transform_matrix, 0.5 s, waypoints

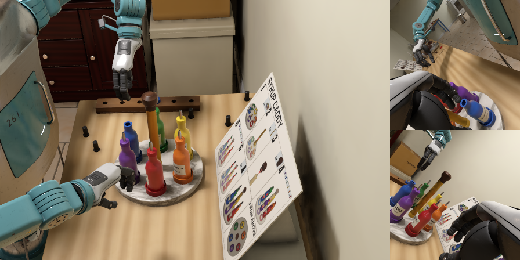R 422 -148 193, 16 38 -91, 38 83 41, 30, tips 15 24 124, 24 69 125, 6 69 125. L 321 206 209, 5 -5 -100, -12 99 -5, 44, tips 15 -17 124, 24 -76 125, 6 -76 125. Base. Camera 789 -874 1026, -20 74 -64, 97 23 -4
right matrix: -0.914 0.376 0.155 0.422 0.406 0.833 0.376 -0.148 0.012 0.407 -0.913 0.193; gripper: 0.030; thumb: 0.015 0.024 0.124; index: 0.024 0.069 0.125; middle: 0.006 0.069 0.125
left matrix: -0.991 -0.121 0.048 0.321 -0.123 0.991 -0.046 0.206 -0.042 -0.052 -0.998 0.209; gripper: 0.044; thumb: 0.015 -0.017 0.124; index: 0.024 -0.076 0.125; middle: 0.006 -0.076 0.125
base: 0.000 0.000 0.000

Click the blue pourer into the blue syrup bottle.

right matrix: -0.914 0.376 0.155 0.423 0.406 0.833 0.375 -0.147 0.012 0.406 -0.914 0.193; gripper: 0.031; thumb: 0.015 0.024 0.125
left matrix: -0.993 -0.114 0.044 0.328 -0.116 0.993 -0.037 0.318 -0.039 -0.042 -0.998 0.163; thumb: 0.015 -0.016 0.124; index: 0.024 -0.077 0.125
base: -0.001 0.000 0.000
